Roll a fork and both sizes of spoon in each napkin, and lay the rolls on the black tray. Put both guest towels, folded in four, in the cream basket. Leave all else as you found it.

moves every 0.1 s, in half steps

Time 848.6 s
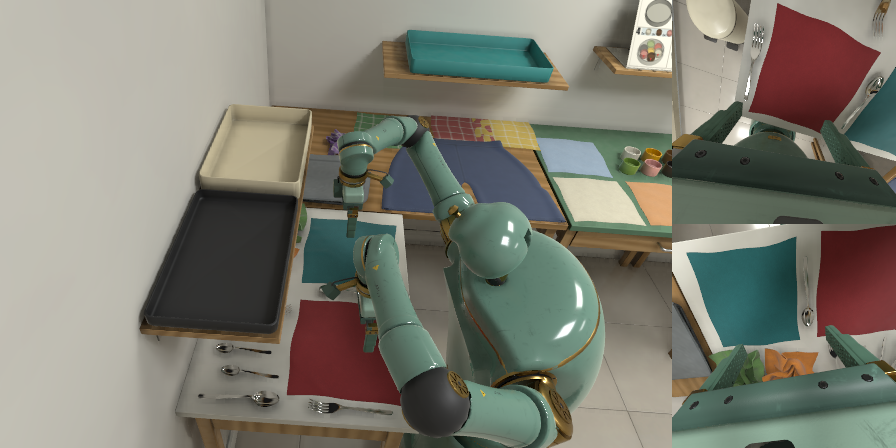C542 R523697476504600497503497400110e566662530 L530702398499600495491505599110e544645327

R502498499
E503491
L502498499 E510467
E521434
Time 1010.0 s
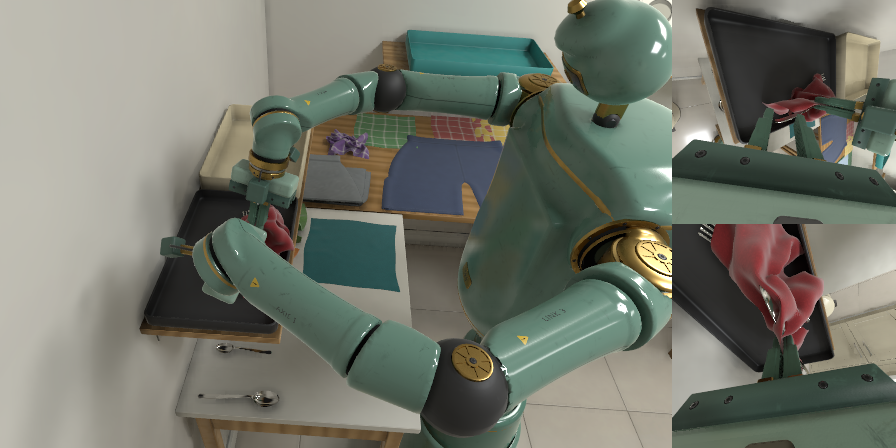C542 R473647410484597481596510473002e534603472 L470638380483579559535449579030e539600308

L504490506489528521500
L505496512489528519500
L505498512487528519500
L505498510487530521500
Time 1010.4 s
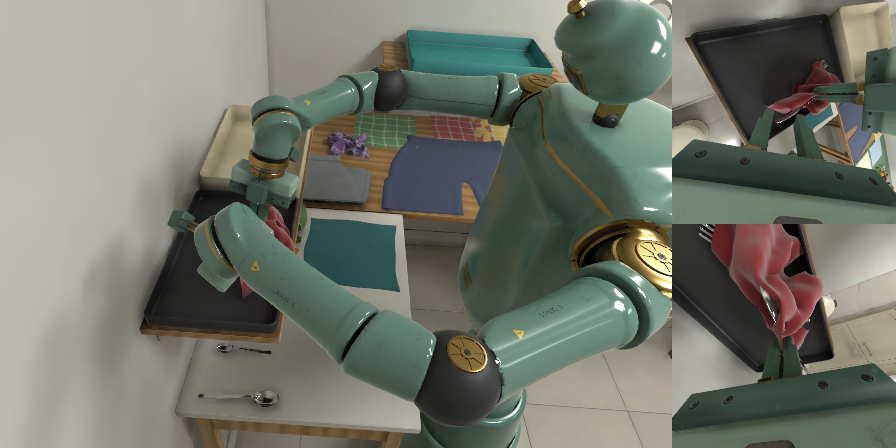C542 R473647410484597481596510473002e534603472 L471637382483582555560465572030e537600311

L505498512489530521500
L505498512489528519500e497492510
L505498510489528519500
L502500508489530519500
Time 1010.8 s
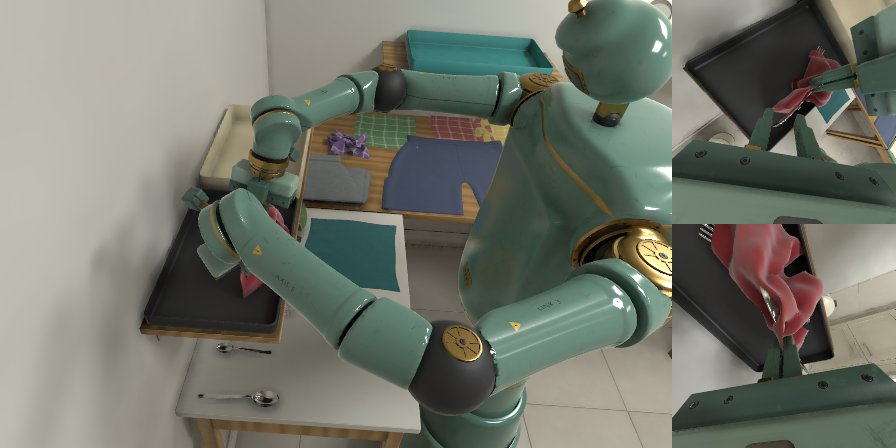C542 R473647410484597481596510473002e534603472 L471637384482584552577478560030e536598313

L504504506487530519500
L504502506487530519500
L504502506489530517500
L504502506489530517500
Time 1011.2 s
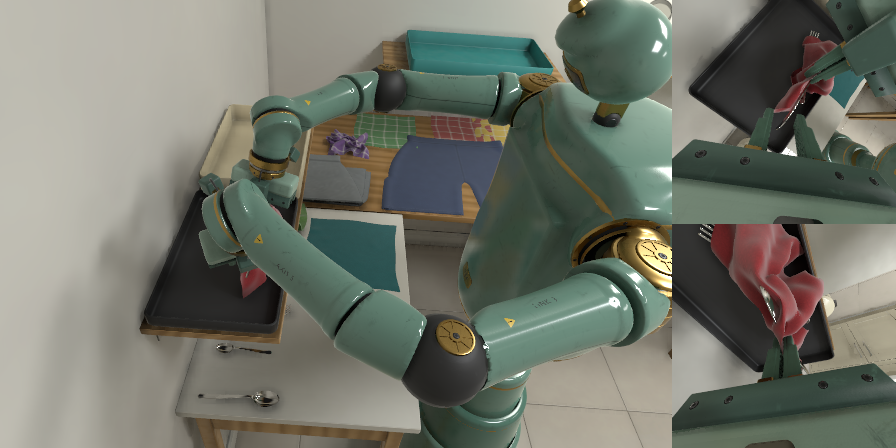C542 R473647410484597481596510473002e534603472 L472638385483586548591496540030e535599315

L504502508489530517500
L504504508487530517500
L504506506487530517500
L504506506489528517500
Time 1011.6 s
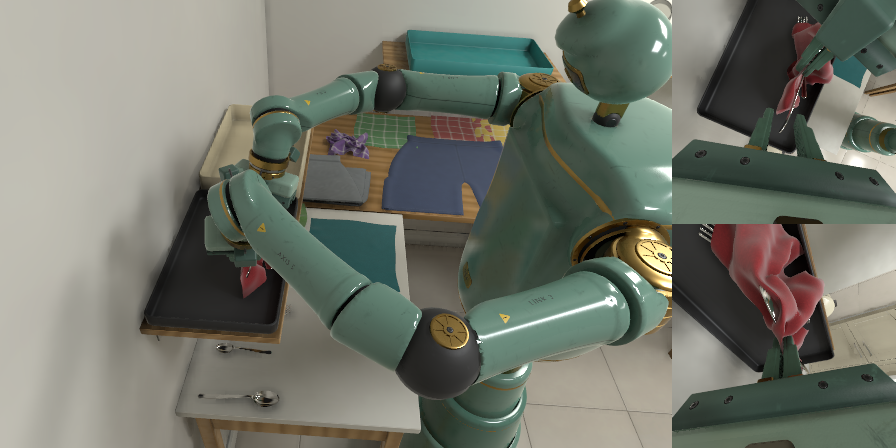C542 R473647410484597481596510473002e534603472 L472639386482588544598511518030e534599317

L502508506493522512500
L500516508494514508500
L499524510
L501528512
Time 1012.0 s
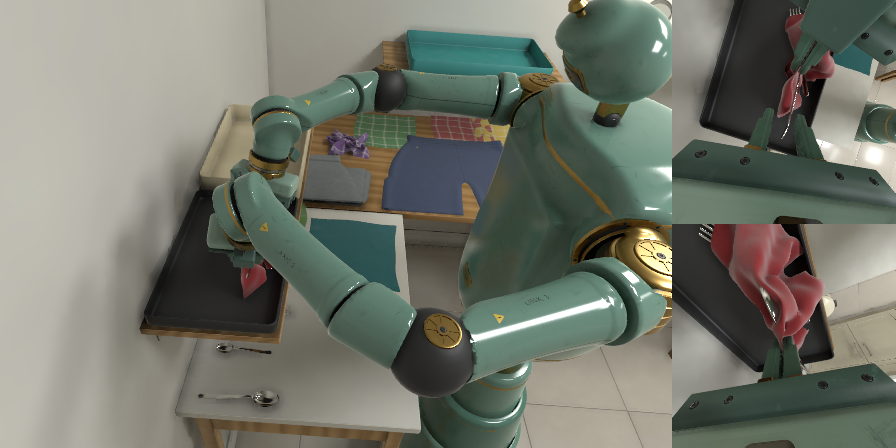C542 R473647410484597481596510473002e534603472 L472642388482588543598516509030e533601319

L501528512
L501522510
L500514506
L500506504
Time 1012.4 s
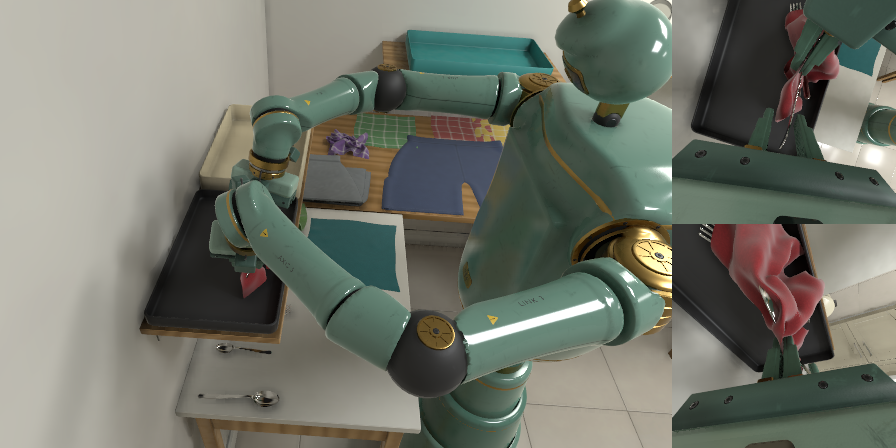C542 R473647410484597481596510473002e534603472 L472647390482588543598516510030e533604320

hold
L502500500
hold
hold
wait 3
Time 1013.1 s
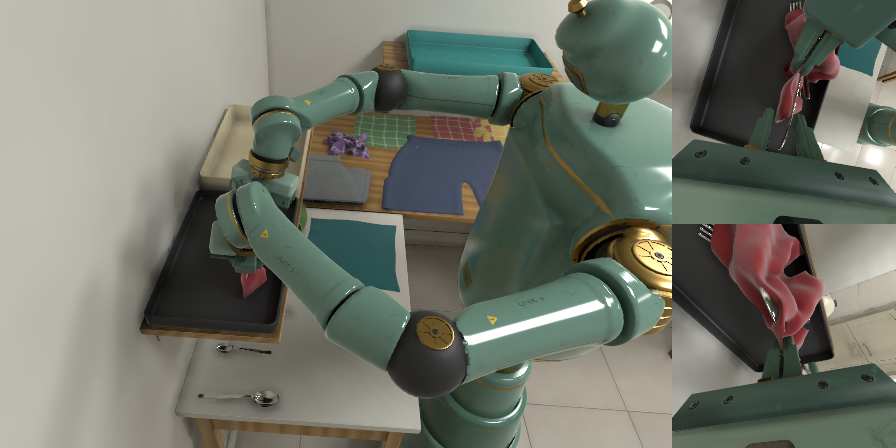C542 R473647410484597481596510473002e534603472 L472648390481588543598516510030e533604320

hold
hold
hold
hold
hold
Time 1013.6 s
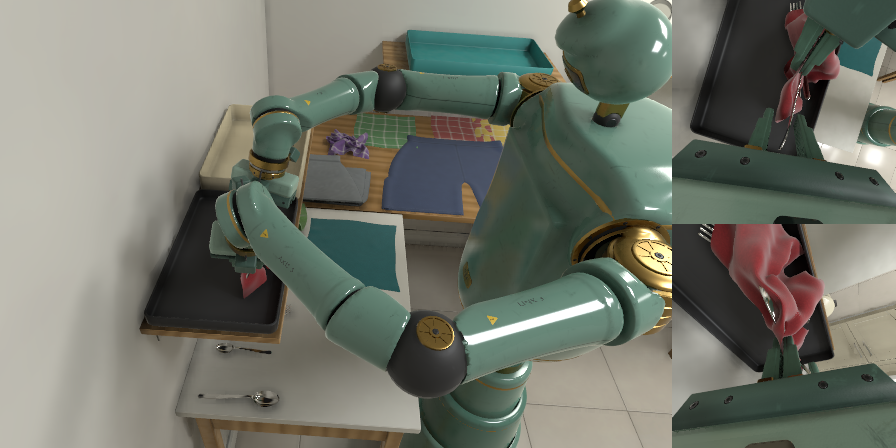C542 R473647410484597481596510473002e534603472 L472648390481588543598516510030e533604320

hold
hold
hold
hold
hold
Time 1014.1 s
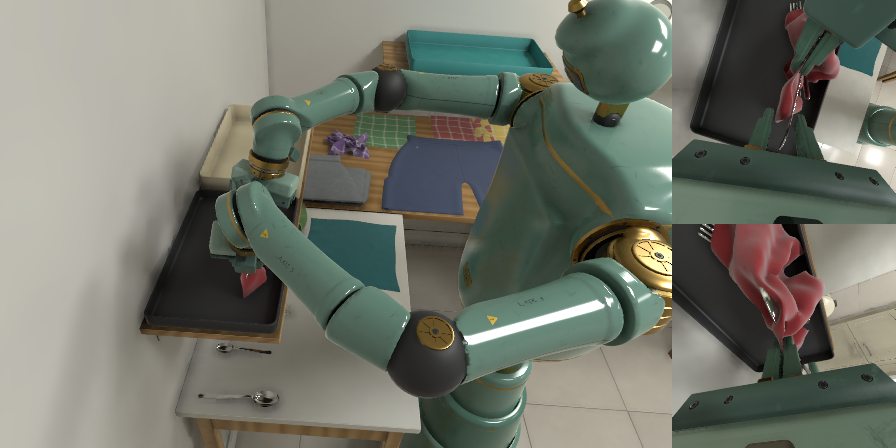C542 R473647410484597481596510473002e534603472 L472648390481588543598516510030e533604320

hold
hold
hold
hold
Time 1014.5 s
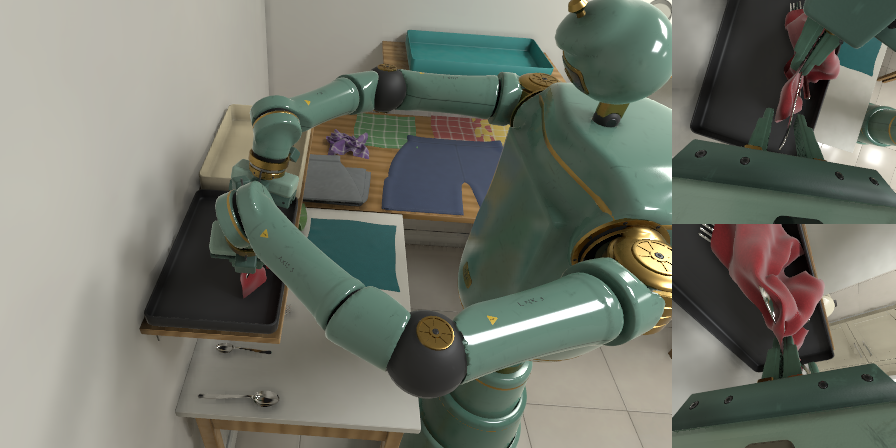C542 R473647410484597481596510473002e534603472 L472648390481588543598516510030e533604320

hold
hold
hold
hold
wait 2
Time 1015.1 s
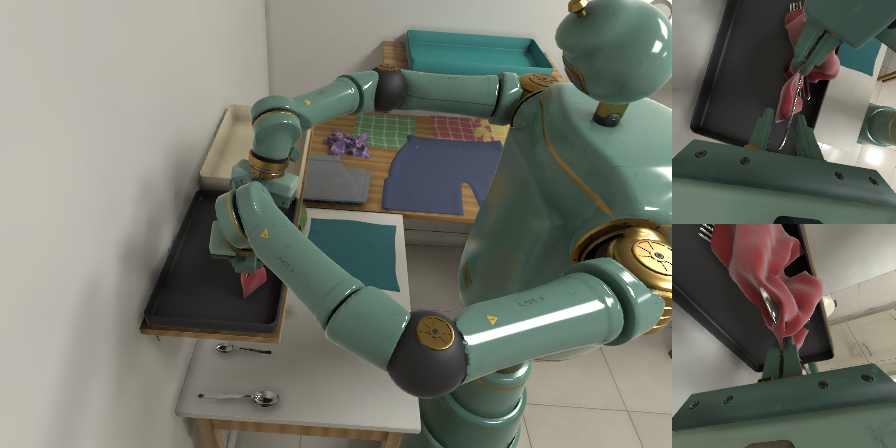C542 R473647410484597481596510473002e534603472 L472648390481588543598516510030e533604320

hold
hold
hold
hold
hold
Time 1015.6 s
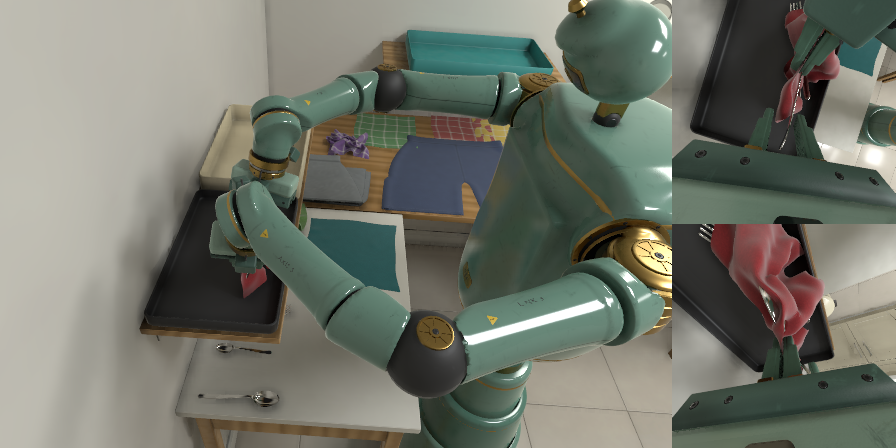C542 R473647410484597481596510473002e534603472 L472648390481588543598516510030e533604320

hold
hold
hold
hold
hold
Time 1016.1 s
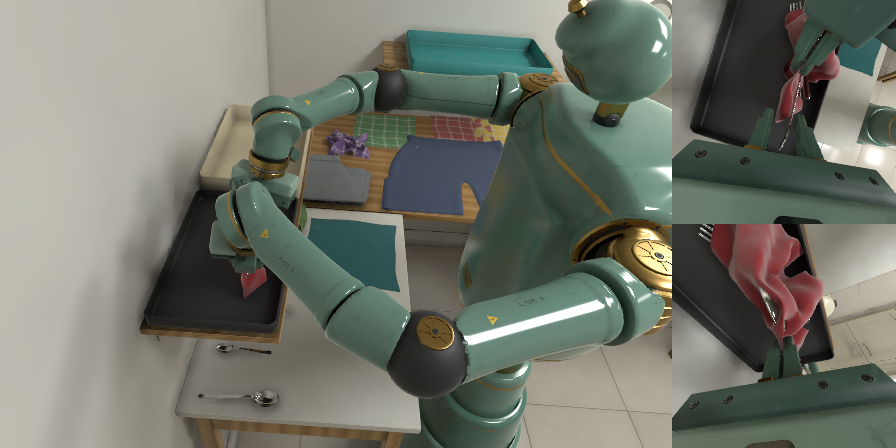C542 R473647410484597481596510473002e534603472 L472648390481588543598516510030e533604320

hold
hold
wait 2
L508498502500508500496
L512500501500514500500
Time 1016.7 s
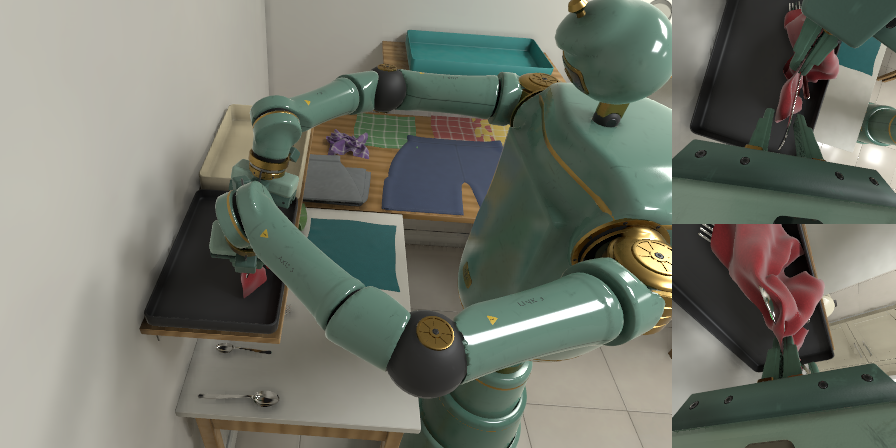C542 R473647410484597481596510473002e534603472 L472647390482588543598516508026e533604320

L510500501500512500496
hold
L502498500500500500496
hold
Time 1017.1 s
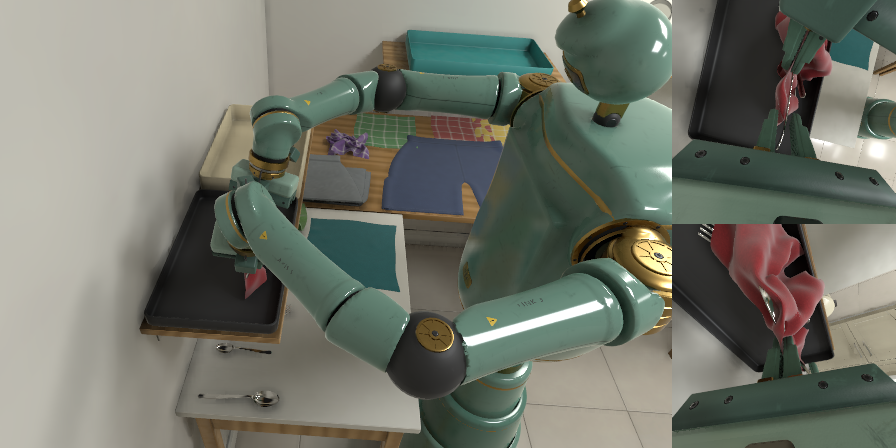C542 R473647410484597481596510473002e534603472 L473648390485588544599516502018e533605320

L502500500500500500496
hold
L502498500500500500496
L500498500
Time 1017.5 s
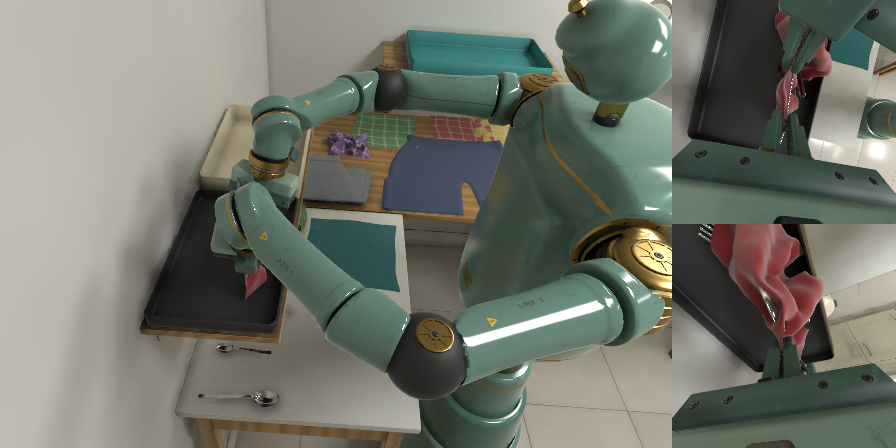C542 R473647410484597481596510473002e534603472 L474648390485588544599516503009e533605320

Le500492500
hold
hold
hold
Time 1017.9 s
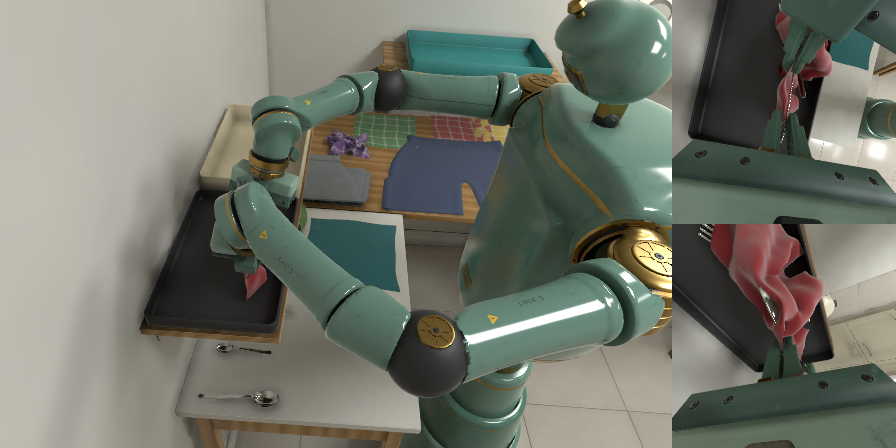C542 R473647410484597481596510473002e534603472 L473648390485588544599516503009e533604320

L502500500500500500497
hold
hold
L502498500500500500497
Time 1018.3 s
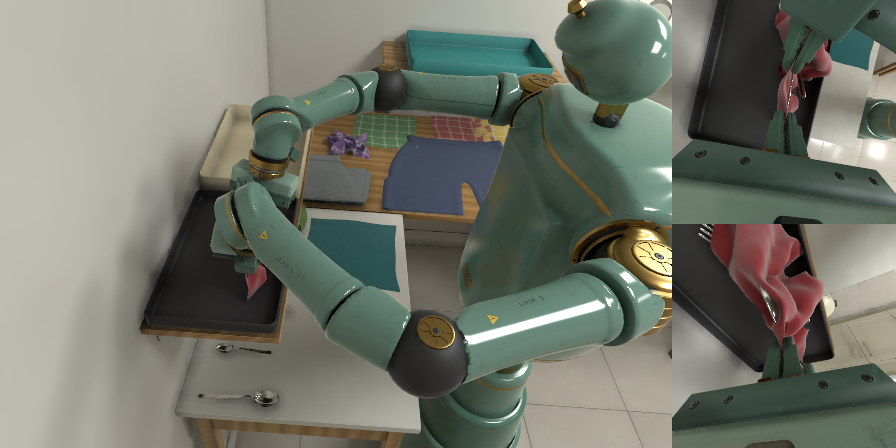C542 R473647410484597481596510472002e534603472 L473648390485588544599516503003e533604320

hold
hold
hold
hold
